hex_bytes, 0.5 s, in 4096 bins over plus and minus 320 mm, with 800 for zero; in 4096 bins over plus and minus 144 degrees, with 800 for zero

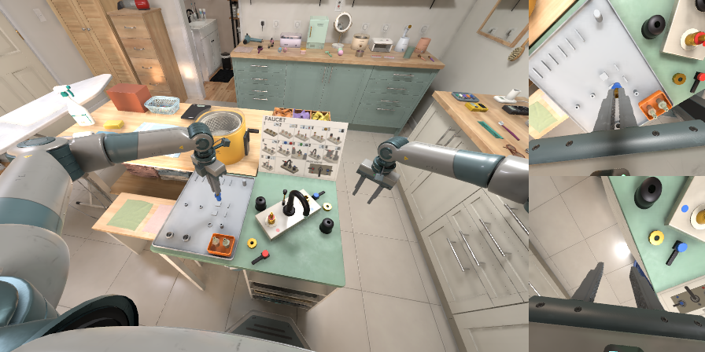R 417 658 472, 0 100 0, -73 0 69, 54. L -195 610 471, 0 100 -1, 79 -1 -62, 8. Base. Head 10 48. Camera 777, 0 75 67, 100 0 0

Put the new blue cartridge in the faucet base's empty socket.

7FD7FC802800800800947AD49DF7FB8067FE854FFC800800800800800
